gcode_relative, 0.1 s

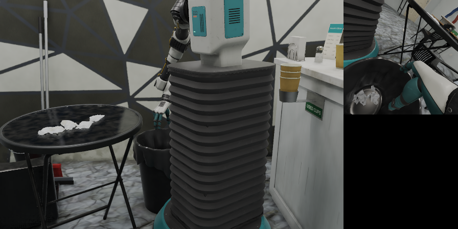R -35 -511 541, 0 4 -100, 91 41 1, 96, tips 15 -9 124, 24 101 125, 6 103 125, -10 40 66, -21 39 59. Base. Camera 807 979 1119, -50 -82 -29, -85 52 -1

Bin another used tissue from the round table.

G91 G1 X3.8 Y0.0 Z10.2 A3.2 B0.8 C2.0 S89.5
M100 (thumb) 0.1 5.2 1.6
M100 (index) -0.1 -1.6 1.1
M100 (middle) 0.0 -3.7 1.0
M100 (ring) 0.0 0.0 -1.2
